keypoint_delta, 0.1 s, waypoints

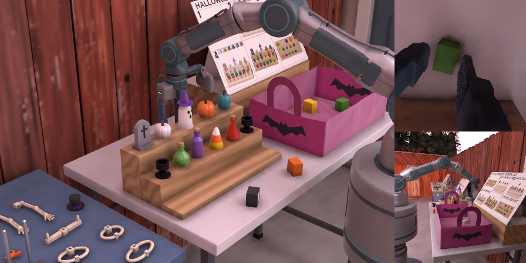R -69 807 1723, 0 100 1, 83 0 55, 40. Base. Camera 861, 0 43 90, 100 1 0

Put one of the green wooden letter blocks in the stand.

R500520501499499500500499499 B499500500
